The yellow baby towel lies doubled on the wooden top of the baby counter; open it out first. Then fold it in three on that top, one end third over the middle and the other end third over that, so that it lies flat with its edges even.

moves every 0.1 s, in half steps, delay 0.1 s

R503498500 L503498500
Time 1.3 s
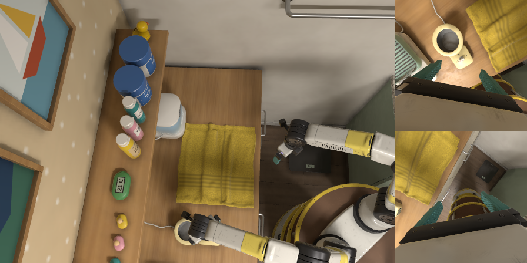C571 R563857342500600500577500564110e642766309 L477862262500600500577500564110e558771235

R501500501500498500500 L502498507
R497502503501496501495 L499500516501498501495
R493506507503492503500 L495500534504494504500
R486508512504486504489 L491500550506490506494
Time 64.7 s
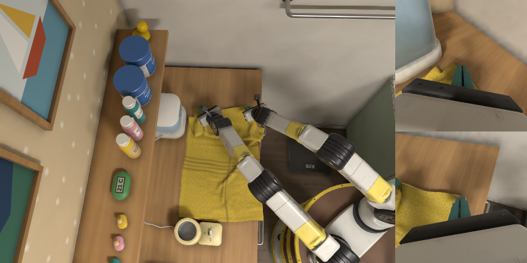C571 R528904414477583550591500541002e596799326 L468905419460566564585500553002e537831301

R502514516 L505512515
R504510510 L504508510501500501500
R504506507 L504504507
hold
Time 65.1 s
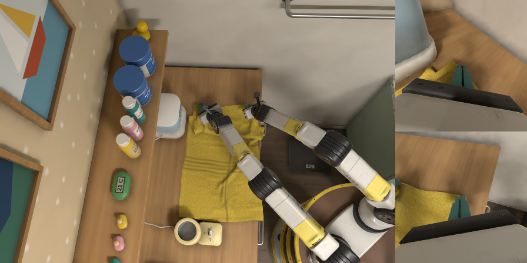C571 R529908418477583550591500541002e595803329 L468908423460565565585500553002e538837305

L504498499
R501498499
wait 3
R501500499 L503500497
R501504499 L503504497
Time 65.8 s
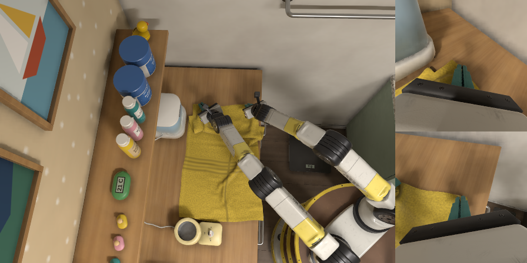C571 R529908419477583550591500541002e595803330 L469909423460565565585500553002e538838305

R501506501 L503506500
hold
R501500499 L504500499
R501500499 L503500497
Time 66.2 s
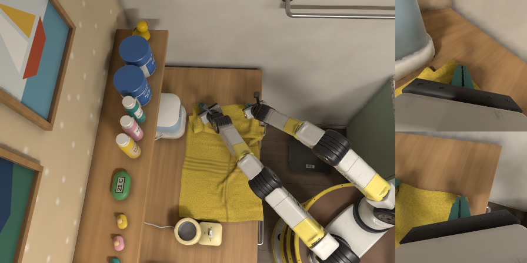C571 R528909419477583550591500541002e595804330 L468910424460565565585500553002e538839305

R504500499500500500514 L501500499500500500514
R508500500500500500507 L499500499500500500507
R510498498500500500516 L497500497500500500515
R511498497 L496500496
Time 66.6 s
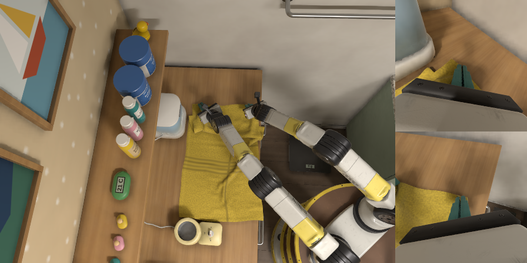C571 R529910419477583550591500541013e595804330 L468910424460565565585500553002e538840306

R511498497500500500512 L496498496501500501518
R511498497 L497498497
R511498500500500500528 L496498499500500500523
R510498498 L497498497
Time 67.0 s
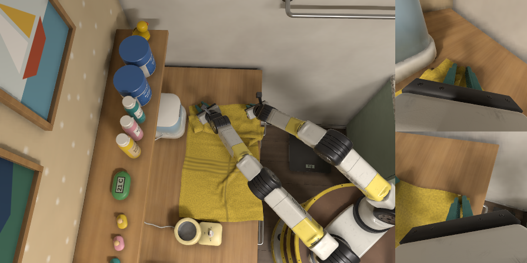C571 R531910419477583550591500541009e596803330 L467910424460564565585500553035e537841305

R511500497500500500537 L496498496499500501508
R511498497 L497496497
R510498498 L500496497
hold
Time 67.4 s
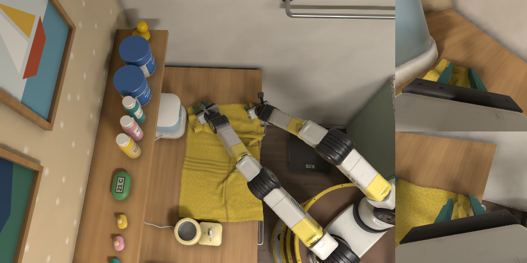C571 R533910419477583550591500541046e597802330 L465910424459565565585500553043e537843306

hold
hold
R500490497 L506490497500500500504
R500482497500500500505 L510482493499500499503
R500470497 L515468487
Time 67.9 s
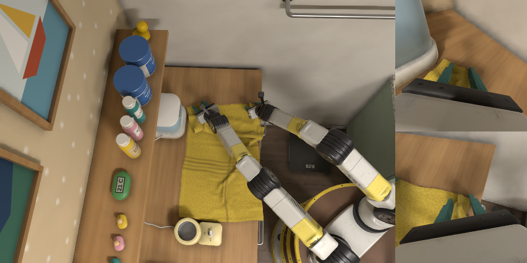C571 R533909419477583550591500541046e597801330 L465909423459565564585500553043e537843305

R500462497500500500504 L517458480497500497506
R499458496500498500500 L518448470496500496500
R499460496 L519446457491500495510
R499470496 L517450447490500493500
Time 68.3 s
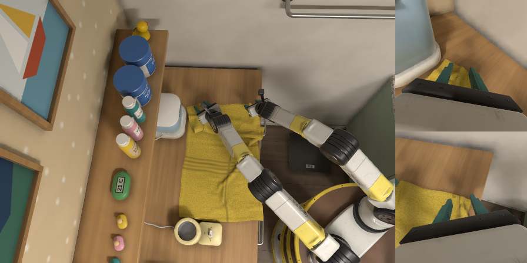C571 R533901418477583550591500542051e600797329 L468899418461568563585500553047e537831302

R497478494500498500500 L513458440489502492506
R494482494 L510462435487502493500
R494486497500500500503 L509464431487500493506
R493488499 L507468429487500493500
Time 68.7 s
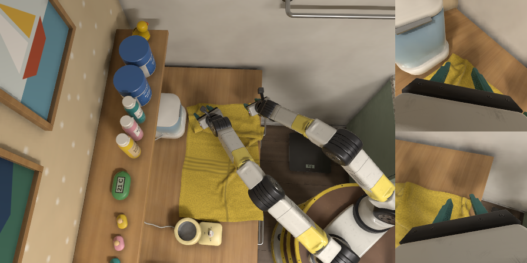C571 R532896418477584550590500543050e601795328 L471890405465574557585500553068e536817293

R491490497501498501504 L504474429487500490505
R493492496 L503478428487500490500
R491492497 L503482428486500492504
R489492497 L504486426486500492500
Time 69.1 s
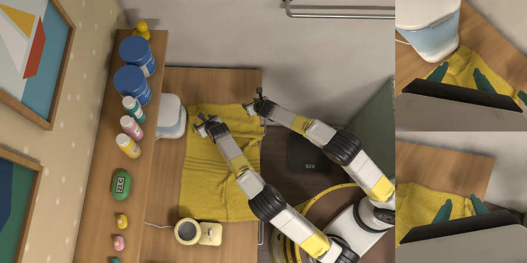C571 R529894417476583550590500543054e601795328 L472885390470581550585499553077e535807282

R489496495501500501500 L506490425486500492500
R486498495501500501505 L506494422486500492500
R484498496501500501503 L506500422484502490505
R480500498 L506504425484502490500e485494466
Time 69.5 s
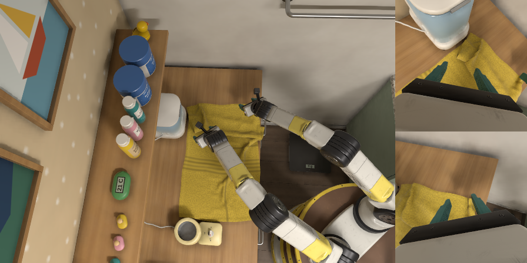C571 R526894417476583550590500543059e600796327 L473883373475588541585500553082e535800273

R476500496 L506506425486500492500
R473500496501500501500 L506512425486500492500
R472500498 L506514425486502492504
R470502496503500500500 L506518425484502490500
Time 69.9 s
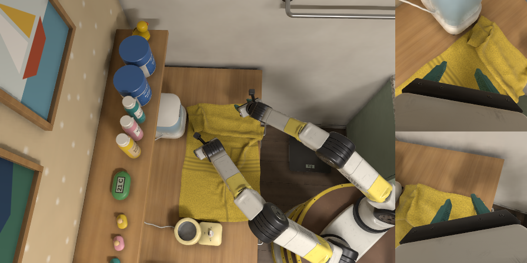C571 R520894416475582551590500543057e597799327 L474886357481593531585500552086e533796265

R467504496503500500503 L506518428484502490500
R465504496 L506520431486502492500
R465506496501500501500 L506522431486502492500
R465506496503498503500 L507526429486502492500
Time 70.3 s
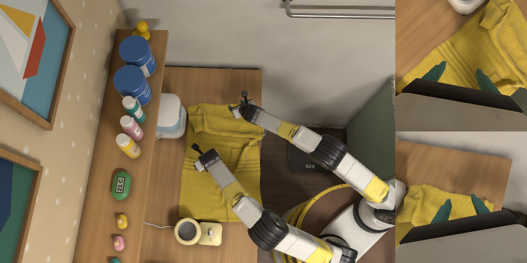C571 R512895415475582552590500543057e592805326 L475890341488597521586500551086e533795259

R463508498 L507530432486502492505
R463516498503500503500 L504540438487504493500
R465524499 L502546446489504495500
R467526499 L502546458490504496500
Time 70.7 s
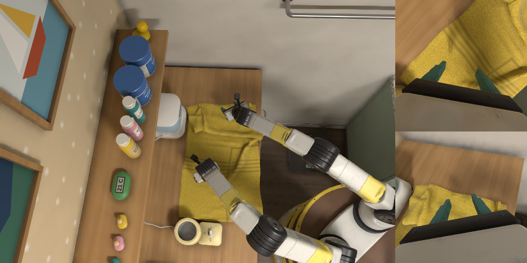C571 R503899415474580553590500544060e587812326 L475899326494599512587500549086e531795255

R475524500501500501500 L504540467493504496505
R483516500 L502528477494502497497
R490508499 L504514487
L506506494
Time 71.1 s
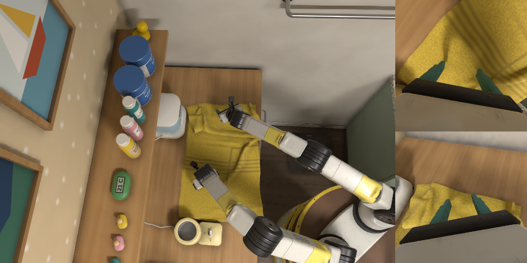C571 R497903415474580554590500543060e583820327 L475907320497600507588500547091e528798254

R501500499 L503500497
hold
hold
hold
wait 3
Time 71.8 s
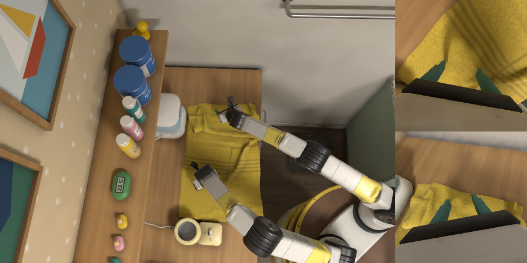C571 R497904415474580554590500544060e582821327 L476907320497600507588500547088e528798254

hold
L501498501
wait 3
R503500500 L504500499499500499500
R503504500 L506504497
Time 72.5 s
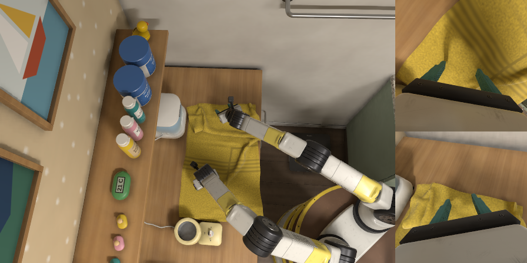C571 R497904415474580554590500544060e582821327 L476907320497600507588500547088e528798254

R503508500500500500503 L506506497
R503506500 L506504497
R504506501501500501497 L507504498
R504508501 L507504498497500500500
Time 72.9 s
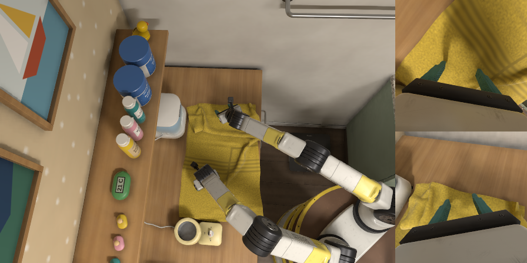C571 R497906415474580554590500544063e582822327 L476909319498600506588499547088e528799255

R503508500500500500493 L506504497
R503508500 L504506499
R503508500 L506506497
R503508500 L507504498499500499500e492512500
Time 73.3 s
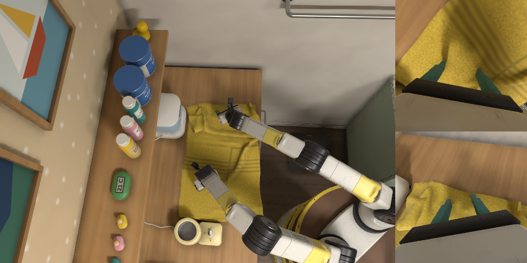C571 R497908415474580554590500543056e581824327 L477911319498600505588500547088e528799255

R504506501
L501500499
R504498499500500500503 L503498500
hold
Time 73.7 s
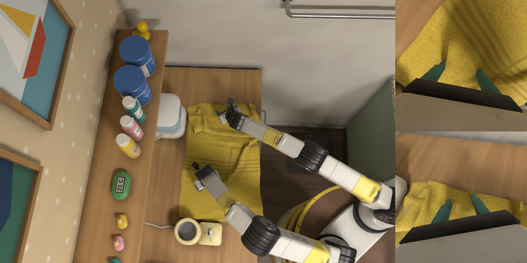C571 R497909416474580554590500543056e581825328 L477911319498600504588499547088e527800255

hold
R503498500
R503498500500500500496
hold
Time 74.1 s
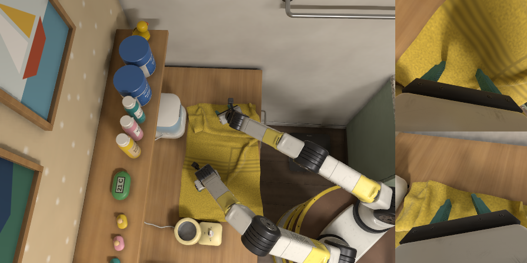C571 R497909415474580554590500543059e581825328 L477911319498600504588499547088e527800255

hold
R503498500500500500506
R503500500
R501502501
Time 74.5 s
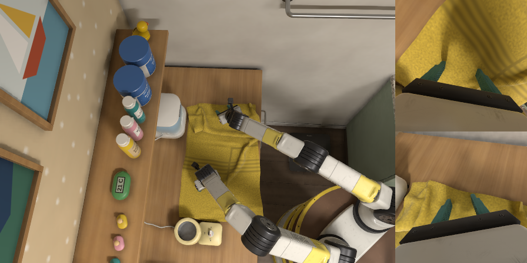C571 R497909416474580554590500543055e581825328 L477911319498600504588499547088e527800255

R501502501
R501502501
hold
R503502500
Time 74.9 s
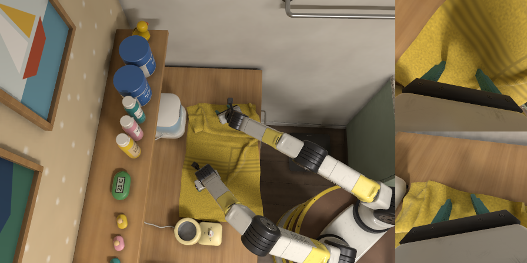C571 R496910416474580554590500543055e581826328 L477911319498600504588499547088e527800255

R503502503
R503502503500500500490
R504504501500500500490
R504504499500500500490
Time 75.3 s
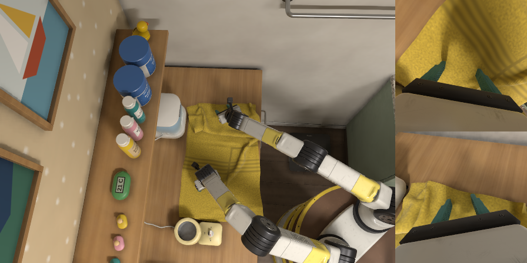C571 R496910417474580554590500544055e581827329 L477911319498600504588499547088e527800255

hold
R503504500500500500503
hold
R506504500500500500495
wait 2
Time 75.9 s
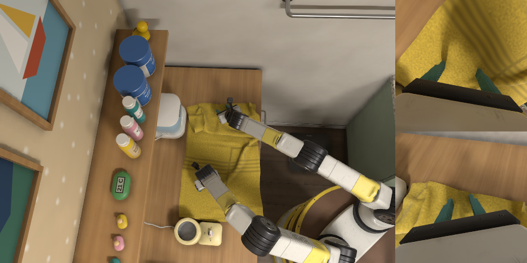C571 R496910417473580554590500544045e581827329 L477911319498600504588499547088e527800255

hold
R503504500
hold
hold
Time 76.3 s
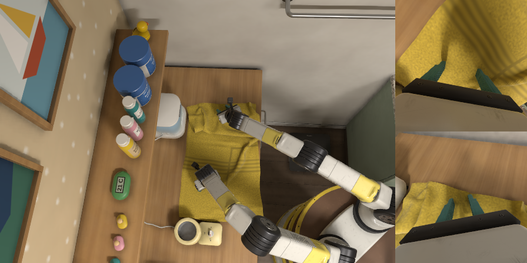C571 R496910417473580555590500544040e581827329 L477911319498600504588499547088e527800255

hold
R506504500500500500492
hold
hold
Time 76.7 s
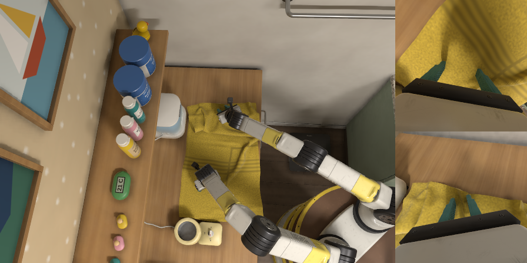C571 R496910417473579555590500544032e581827329 L477911319498600504588499547088e527800255

hold
R506504500499500499494
hold
hold
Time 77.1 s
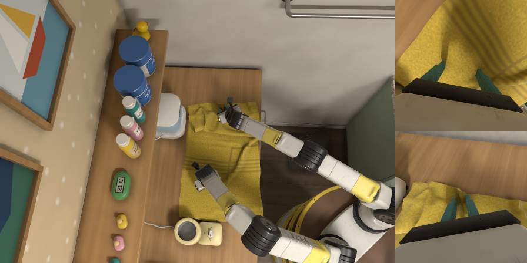C571 R496910417473580554590500544026e581827329 L477911319498600504588499547088e527800255

hold
R504506501500500500492
R504504501
hold
hold
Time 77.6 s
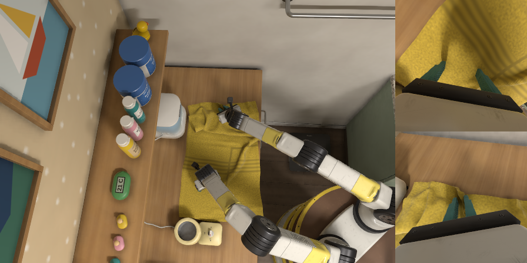C571 R496910417473580554590500544018e581827329 L477911319498600504588499547088e527800255

R506504500500500500494
hold
hold
hold
